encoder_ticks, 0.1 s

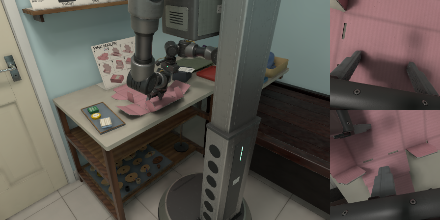R joints 12 -1 -18 86 -43 -90 -33, 463 -102 105, 14 1 -99, 99 6 14, 0. L joints 14 3 -64 72 21 -64 48, 439 32 18, 43 3 -90, 7 -100 0, 90. Torso joints 945. Base. Camera -575 685 676, 69 -50 -52, -60 -80 -3
2179,2034,1846,3027,1563,1029,1670,0,2206,2088,1321,2863,2292,1325,2597,90,945,0,0,2048

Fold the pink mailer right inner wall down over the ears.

2289,2028,1836,2886,1587,1074,1654,0,2204,2084,1328,2849,2280,1332,2598,90,945,0,0,2048
